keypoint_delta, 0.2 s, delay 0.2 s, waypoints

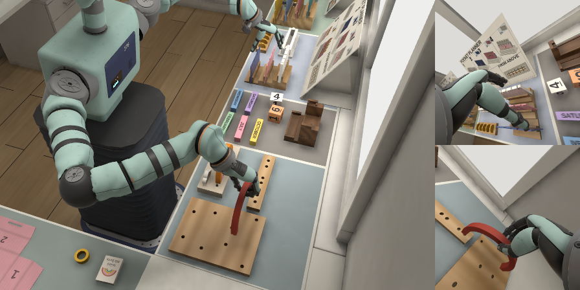R 63 852 593, 0 100 0, 95 0 -31, 11, tips 14 29 104, 19 54 104, 3 53 103. L 167 819 1168, 0 100 0, -98 0 -22, 81, tips 13 10 103, 18 -89 104, 3 -90 105. Base. Camera 1016, 0 75 66, 100 1 0

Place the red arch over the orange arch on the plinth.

R477464592511501495490500501t500512496i499494498m501494497 L500500501500501500501500498 B500500500
